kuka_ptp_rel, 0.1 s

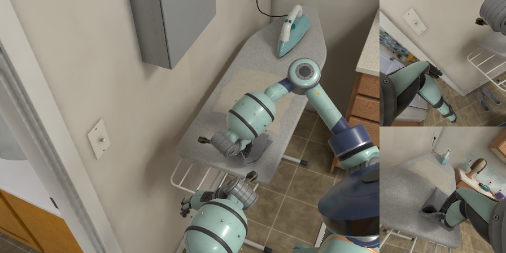R joints 123 35 -124 112 97 -109 163, 468 -272 944, 0 -9 -100, -14 -99 9, 0, tips 15 43 122, 20 57 125, 4 56 125, -12 51 122. L joints 122 32 -90 126 -95 90 -85, 426 52 1061, 0 0 -100, -100 0 0, 96, tips 15 12 123, 21 -106 124, 4 -106 125, -13 -107 122. Torso joints 304. Camera 118 577 2097, 36 -57 -74, -89 -45 -8

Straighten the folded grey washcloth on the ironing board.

R: PTP_REL {A1 0.37, A2 -0.22, A3 -0.44, A4 0.06, A5 0.27, A6 0.40, A7 0.01}
L: PTP_REL {A1 0.09, A2 -0.11, A3 0.06, A4 -0.09, A5 0.12, A6 0.07, A7 0.00}
